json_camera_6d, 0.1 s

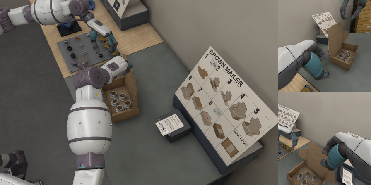R -91 -83 1169, 4 23 97, 76 -64 12, 21, tips 22 38 152, 30 78 153, 6 81 154. L -186 -221 1425, 5 85 53, -95 -13 29, 51, tips 22 -22 153, 30 -94 155, 6 -94 155. Base. Camera 1201, 0 -59 -81
{"right": {"position": [-0.091, -0.083, 1.169], "rotation": [-0.652, -0.732, 0.196, 0.757, -0.642, 0.118], "gripper": 0.021, "thumb": [0.022, 0.038, 0.152], "index": [0.030, 0.078, 0.153], "middle": [0.006, 0.081, 0.154]}, "left": {"position": [-0.186, -0.221, 1.425], "rotation": [-0.316, 0.513, -0.798, -0.948, -0.125, 0.294], "gripper": 0.051, "thumb": [0.022, -0.022, 0.153], "index": [0.030, -0.094, 0.155], "middle": [0.006, -0.094, 0.155]}, "base": [0.000, 0.000, 0.000]}

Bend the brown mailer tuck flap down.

{"right": {"position": [-0.067, -0.110, 1.179], "rotation": [-0.558, -0.819, 0.138, 0.830, -0.555, 0.059], "gripper": 0.031, "thumb": [0.021, 0.032, 0.153], "index": [0.030, 0.084, 0.155], "middle": [0.006, 0.083, 0.155]}, "left": {"position": [-0.186, -0.220, 1.425], "rotation": [-0.316, 0.516, -0.797, -0.947, -0.126, 0.294], "gripper": 0.052, "thumb": [0.022, -0.022, 0.153], "index": [0.030, -0.094, 0.155], "middle": [0.006, -0.094, 0.155]}, "base": [0.000, 0.000, 0.000]}
